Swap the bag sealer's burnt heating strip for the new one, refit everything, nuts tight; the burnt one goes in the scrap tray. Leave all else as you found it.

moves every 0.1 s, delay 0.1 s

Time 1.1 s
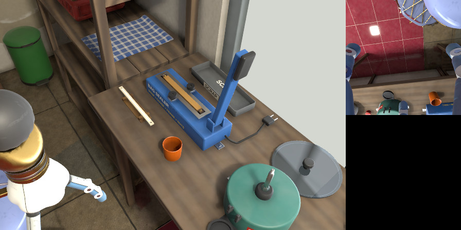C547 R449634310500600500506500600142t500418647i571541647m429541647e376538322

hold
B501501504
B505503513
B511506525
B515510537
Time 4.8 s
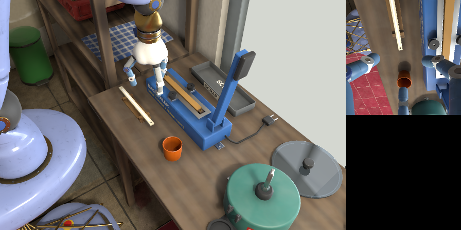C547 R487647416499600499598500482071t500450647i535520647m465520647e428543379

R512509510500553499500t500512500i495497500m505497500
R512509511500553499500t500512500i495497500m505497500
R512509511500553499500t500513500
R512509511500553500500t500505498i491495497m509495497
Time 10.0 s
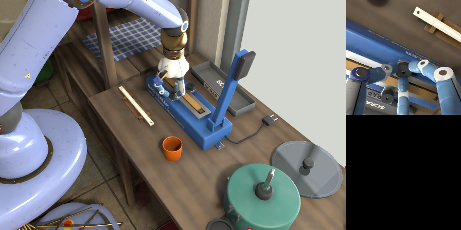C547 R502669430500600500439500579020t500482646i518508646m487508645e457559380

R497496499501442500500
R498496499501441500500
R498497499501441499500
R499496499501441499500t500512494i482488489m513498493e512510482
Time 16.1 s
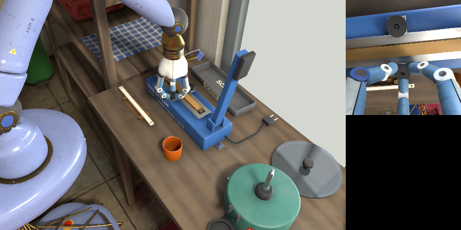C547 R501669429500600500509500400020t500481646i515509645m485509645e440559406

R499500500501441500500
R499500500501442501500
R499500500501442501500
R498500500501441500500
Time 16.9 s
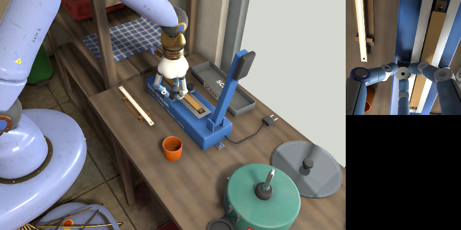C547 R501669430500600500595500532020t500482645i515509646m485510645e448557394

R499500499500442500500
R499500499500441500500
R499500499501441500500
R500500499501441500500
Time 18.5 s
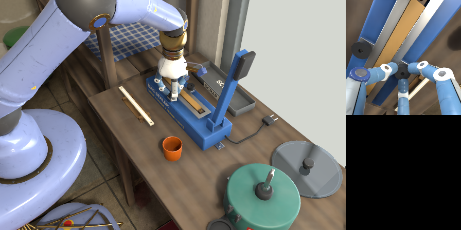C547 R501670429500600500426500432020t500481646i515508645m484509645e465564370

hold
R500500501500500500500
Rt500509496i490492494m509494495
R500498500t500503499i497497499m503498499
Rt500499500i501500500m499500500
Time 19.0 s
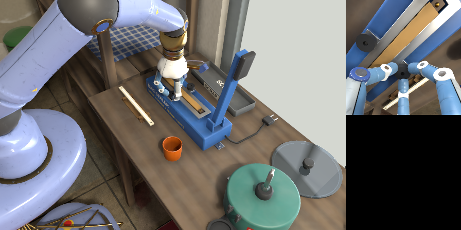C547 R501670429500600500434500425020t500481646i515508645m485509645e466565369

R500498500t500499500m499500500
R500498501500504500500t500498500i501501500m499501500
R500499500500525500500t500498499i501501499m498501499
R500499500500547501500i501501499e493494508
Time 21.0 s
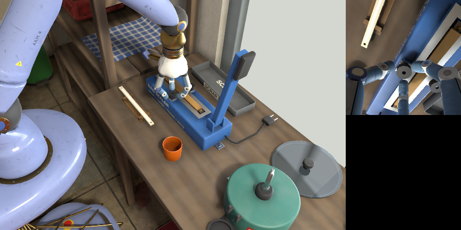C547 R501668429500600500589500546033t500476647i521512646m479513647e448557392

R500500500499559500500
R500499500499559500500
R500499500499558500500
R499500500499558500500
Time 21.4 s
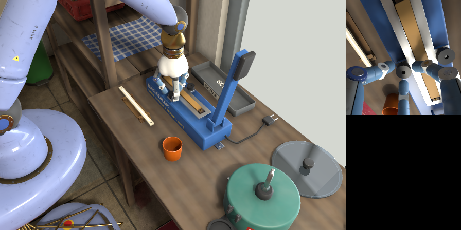C547 R501668429500600500591500459033t500476647i521512646m479513647e444557398

R500500499499559500500
R500500499499559500500e494502510
R500500500499558500500
R500500500499558500500
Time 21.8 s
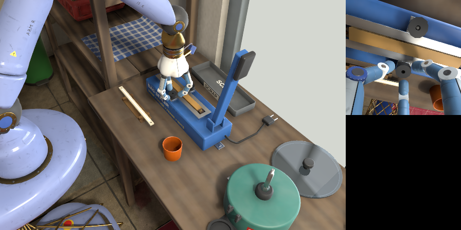C547 R501668429499600500524500403033t500476647i521512646m479513647e441558403

R500500500499558500500
R500499500499559500500
R500499500499559500500
R500500500499555500500
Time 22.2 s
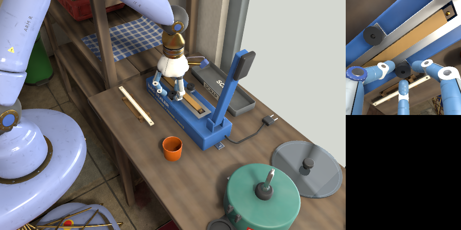C547 R501667430499600500439500420033t500476647i521512646m479513647e437560409

R500500500499534500500e492506513
hold
hold
hold
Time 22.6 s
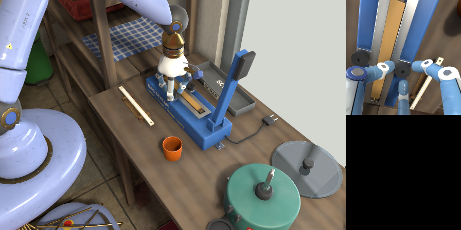C547 R501667430499600500408499462033t500476647i521512646m479513647e434562414

hold
R500502500t500503500i499499501m502498500
R500504500t500508500i494496501m507495500
Rt500504500i497498500m503498500
R500500500500496500500t500505498i494496497m507496497
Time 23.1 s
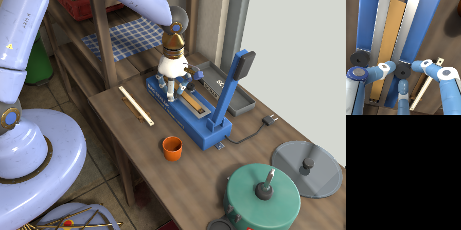C547 R501668430499600500408499461029t500478647i520512647m481511647e435563414

R500500499500475500500t500508496i490494494m510494494
R500500499501453500500t500513494i485492492m515491491
R499499500501444500500i487493493m515493492
R499499500501441500500i488493494
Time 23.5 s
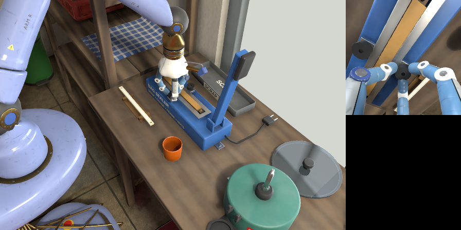C547 R501669430499600500428499431021t500481646i515509645m483508646e437561412

R499499500501441500500i489492494
R499499499501441500500m514494493
R499499499501441500500
R500500500501441500500
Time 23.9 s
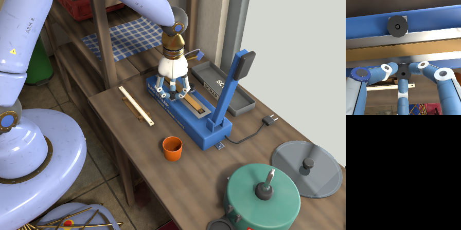C547 R501669430500600500509500400021t500481646i516509645m484508645e440559406

R500500500501441500500
R500499500501441500500
R500500500501442501500
R499500499501442501500
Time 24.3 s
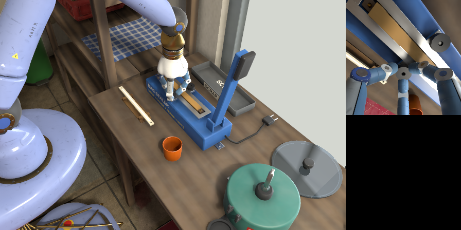C547 R501669430500600500584500446020t500481646i516509645m484508645e444557399

R499500499501441500500
R500500500501441500500
R500500500501441500500
R500500500501442500500
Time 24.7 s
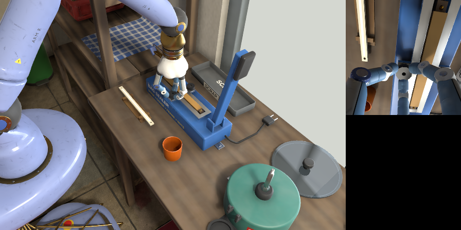C547 R501669429500600500595500531020t500482646i516509645m484509645e448557394

R499500500501442500500
R499500500501441500500
R500500500501441500500
R500500500501442500500
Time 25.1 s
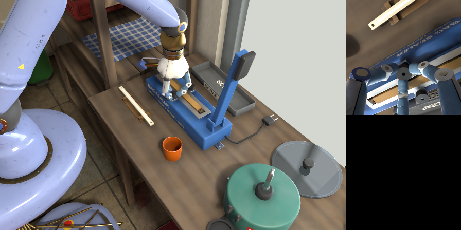C547 R501669429500600500534500594021t500482646i516510645m484509645e452557388

R499500500501442500500
R499500500501441500500
R499500500501441499500
R499500500501441499500
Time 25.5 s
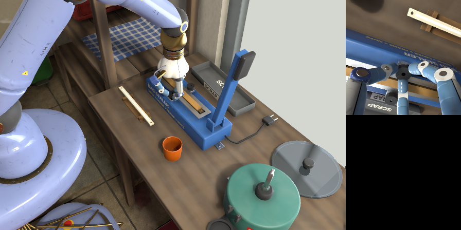C547 R501669429499600500448500586020t500482646i515509645m484508645e456558382

R499500500501441500500
R499500500501441500500
R499500500501441499500i489491493m515495493
R499500499501442499500
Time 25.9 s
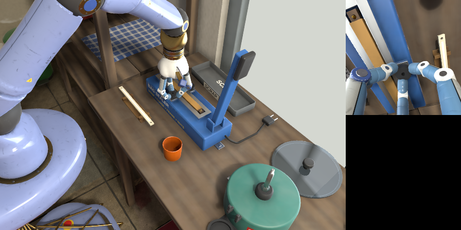C547 R501669429500600500401500513020t500482646i515509645m484508645e461561376

R499499499501441500500
R499499499501445500500
R499500499501467500500
R499500499500489500500
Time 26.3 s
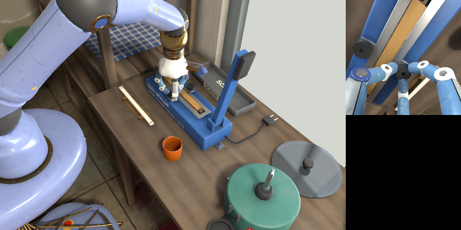C547 R501669429499600500427500432021t500481646i516508645m484509645e465564369

hold
R500499499500500500500
hold
hold
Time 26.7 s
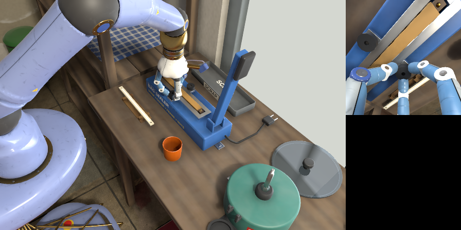C547 R501669429500600500434500425021t500481646i516508645m485509645e466565369

Rt500509496i491494496m510495495
R499498499t500503499i497498499m503498499
R499497499t500499500i501500500m499500500
R500498499500505500500t500499500i501501500m499501500
R500498500500526500500t500499499i501501499m499501499
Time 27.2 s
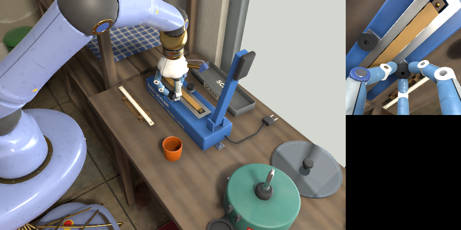C547 R501669429500600500433500425024t500479647i517508646m483509646e466565368

R499499500499547501500t500499499i502501499m499502499
R499499500499557501500t500498500i502501500m498501500
R500499500499559501500t500498500i502501500
R501499500499559501500i501501500
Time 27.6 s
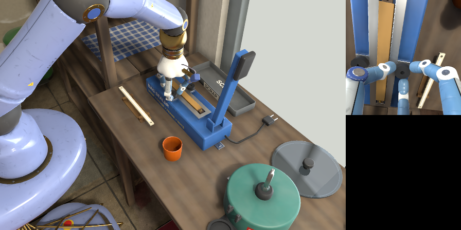C547 R501669429500600500401500486027t500477646i519510645m482511645e462562373

R500499500499558501500t500499500i501501501m499501500
R500499500499558500500t500499500i501502501m498501500
R500500500499559501500i502502501
R500500500499558501500m498501501
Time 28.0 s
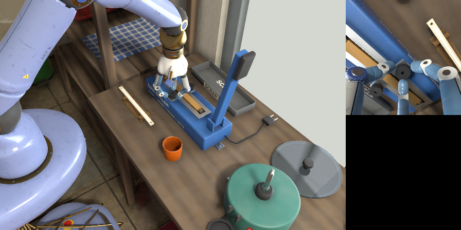C547 R501668429500600500427500569031t500476646i520511646m480512646e457558379

R500500500498559501500i501501501
R500500501499559501500t500499501
R500500501499558500500
R500500499499559500500t500499500
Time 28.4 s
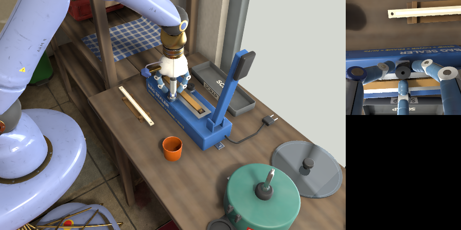C547 R501668429500600500509500600034t500475647i522512647m478512647e453557385

R500499499499559501500
R500499500499558501500
R500500500499558500500
R499500500499559500500
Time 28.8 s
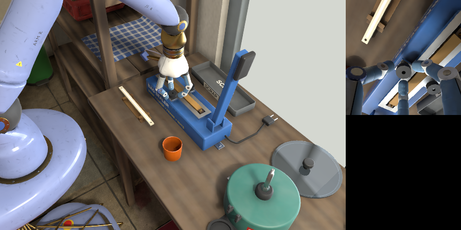C547 R501668429499600500583500556034t500475646i521512647m478512647e449556391

R499500500499559500500
R500500500499559500500
R500499500499559500500
R500499500499558500500
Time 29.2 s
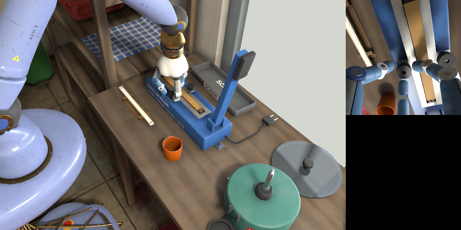C547 R501668429500600500595500469034t500475646i521512647m478512647e445556397

R500500500499558500500
R500500500499559500500
R500500500499559500500
R500500500499558500500
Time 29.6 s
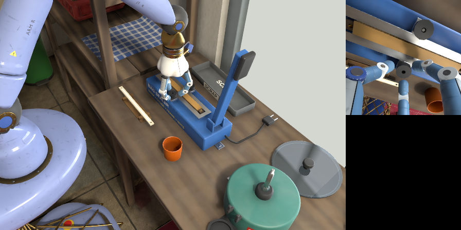C547 R501667430500600500535500406034t500475646i521512647m478512647e441558403

R500500500499558500500
R500500500499558500500e493504511
R500499500499558500500
R500499499499559500500
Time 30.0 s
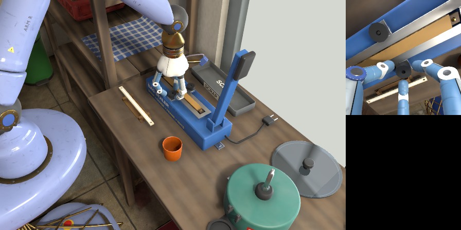C547 R501667430499600500449500414034t500475646i521512647m478512647e438559408

R500500500499555500500
R500500500499534500500e492507513
R500500500499512500500
hold
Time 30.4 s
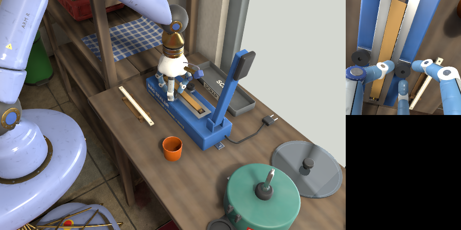C547 R501667430499600500408499462034t500475646i521512647m478512647e434562414

hold
R500502499t500502500i497498500m503499500
R500503500t500508500i492496500m507496500
R500502500i495497500m505497500
R500501500500496500500t500504499i494497498m506496498
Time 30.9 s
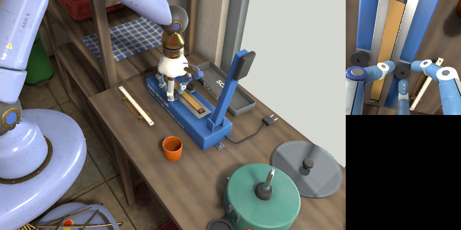C547 R501668430499600500408499462029t500477646i519511647m481511647e434563415

R500501500501475500500t500507496i489494494m511493494
R500500500501453500500t500512494i484490490m517490490
R500500500501443500500m516492492
R500499500501441500500t500511495i487490492m515493492
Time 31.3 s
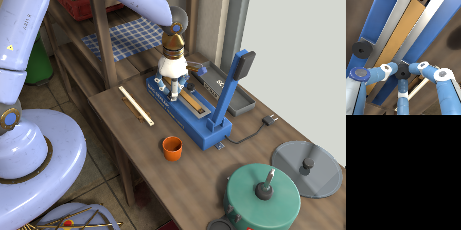C547 R501668430499600500428499431021t500481646i515510646m484508646e436561412

R500499500501441500500
R500500500501441500500
R500499500501441500500
R499499500501441500500
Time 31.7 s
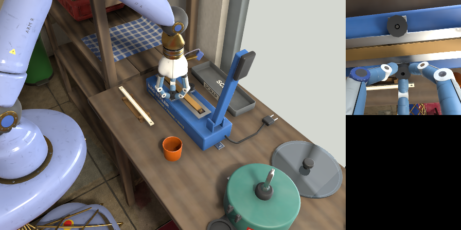C547 R501668429500600500509500400020t500481646i515510646m485509646e440559406

R499500500501442500500
R499499500501441501500
R499499500501441501500
R499500500501442500500
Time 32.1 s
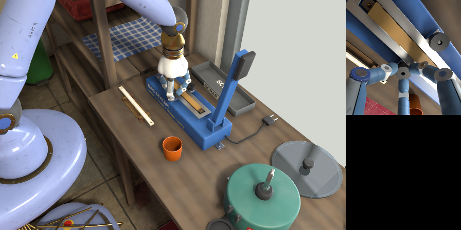C547 R501668429500600500584500445020t500481645i515510646m485509645e444557400

R499500500501441500500i487489492
R499500500501441500500
R499500500501442501500
R499500499501442501500
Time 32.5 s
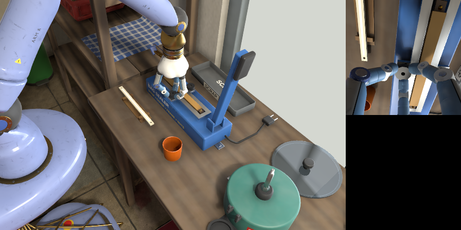C547 R501669429500600500595500532020t500482645i515510646m485509645e448557394

R499500499501441500500
R499500499501441500500
R499500499501441500500
R499500499501441500500
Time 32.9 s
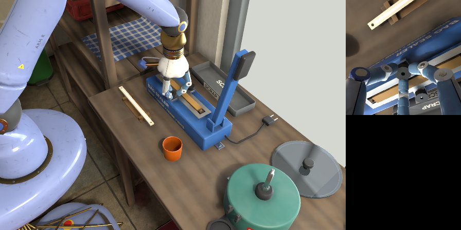C547 R501669429500600500535500594020t500482645i515509646m485509645e452557388

R499500499501442500500
R499500499501441500500
R499500499501441499500
R500500499501442499500
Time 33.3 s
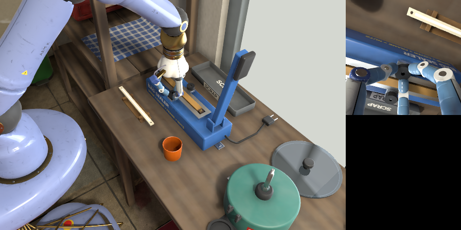C547 R501669429499600500448500585020t500481645i515509646m485509645e456558382

R500500499501441500500
R500500499501441500500i488488492m514492493
R500500499501442499500
R500499499501442499500
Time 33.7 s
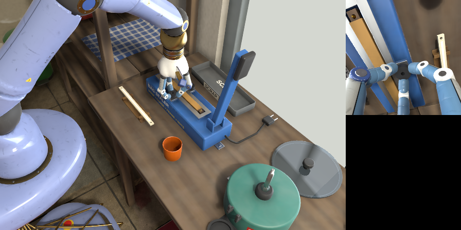C547 R501669429499600500401499513020t500481645i516509646m485509645e460561376

R500500499501441499500
R501500500501445499500i486491493m512492494
R500499500500467500500
R500498500500489500500
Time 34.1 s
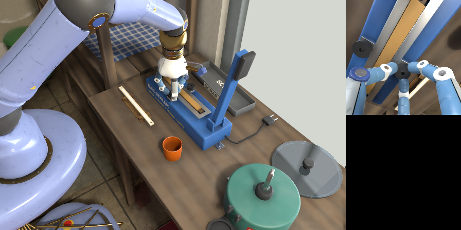C547 R501669429500600500426500432020t500481646i516508646m486509645e465564370

R500497500t500510496i489492494m509493495
R500497500t500508496i491493495m507494496
R500498500500500500500
hold
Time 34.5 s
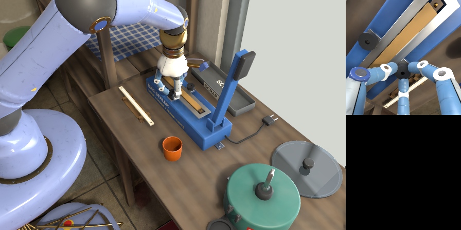C547 R501668429500600500434500425020t500481646i516508646m485509646e465564369

hold
R500494500t500507497i492494496m506495497
R500488499500502500500t500506498i494495497m504496498
R500485495500510500500t500505498i495496497m502497498
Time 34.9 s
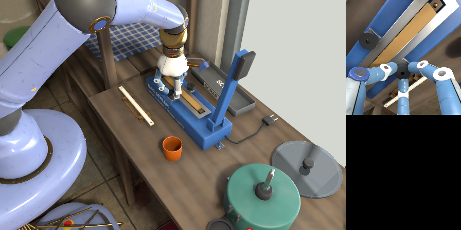C547 R501667429500600500434499425021t500480646i516508646m485509646e464564369

R500485488500521500500t500504498i496497498m502498499
R500489474500533501500m502498499
R500495462499542501500
R500498454499549501500t500505498
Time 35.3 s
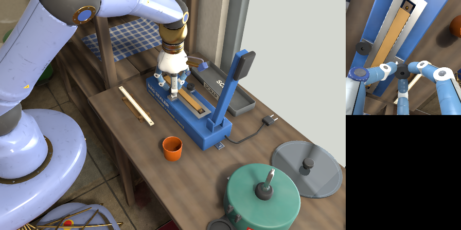C547 R501661423500600500414500449022t500480646i516508646m484509646e459558366

R500500452499553501500
R500500450499554501500
R500500449499554501500
R500500449499553501500i497497499
